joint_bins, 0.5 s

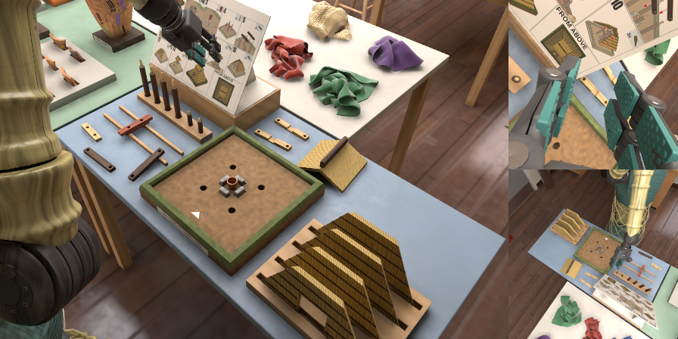R joints 153 -10 1 113 -53 -19 47, 787 -222 266, 48 -34 -81, 4 -91 40, 36. Torso joints 625. Base. Camera -172 -583 877, 68 16 -72, 24 -97 0

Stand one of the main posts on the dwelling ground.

121 130 133 109 206 88 75 82 128 128 128 128
